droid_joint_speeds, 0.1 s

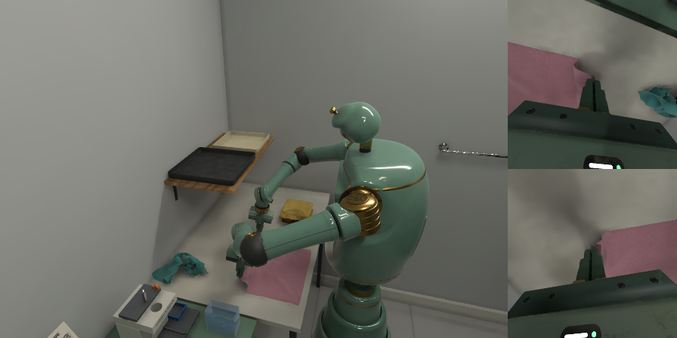R joints 75 30 -101 91 87 -80 -1, 476 -139 78, 12 0 -99, -99 -3 -12, 2. L joints 81 31 -110 93 89 -73 2, 469 153 78, 11 0 -99, 99 3 11, 2. Torso joints 393. Base. Camera 93 1049 1010, 29 -85 -43, -95 -30 -3

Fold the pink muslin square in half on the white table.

[0.10, 0.18, -0.04, 0.51, -0.11, -0.12, 0.38, 0.95, 0.11, 0.19, -0.04, 0.52, -0.20, -0.11, 0.42, 0.97, 0.000, 0.000, 0.000, 0.00]
